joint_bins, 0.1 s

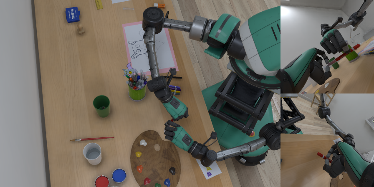R joints 115 76 -93 116 121 -68 -55, 461 -205 72, 1 0 -100, 0 100 0, 0, tips 17 36 107, 19 55 108, 6 45 63, -10 43 56, -22 42 51. L joints 58 -1 -38 73 109 -53 -79, 547 -214 80, -1 -86 -50, 3 50 -86, 0, tips 17 -35 107, 22 -55 109, 6 -45 62, -10 -43 56, -22 -41 51. Torso joints 96. Camera 1096 22 1496, -39 -26 -88, -55 84 0

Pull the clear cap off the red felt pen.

128 128 128 128 128 128 128 0 128 128 128 128 128 128 128 128 128 128 128 128 128 128 128 129 128 127 126 130 128 127 0 128 128 128 128 128 128 128 128 128 128 128 128 128 128 128 128
